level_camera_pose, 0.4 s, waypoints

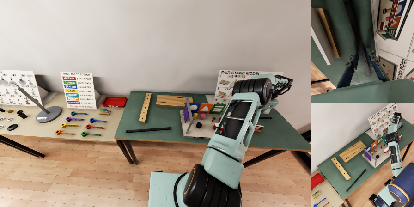R 690 588 453, 15 99 -1, 2 0 100, 30. Base. Camera 617, 0 72 70, 100 0 0
R673647363515599499502500600030 B500500500

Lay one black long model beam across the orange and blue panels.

R673648363515599500502500600030
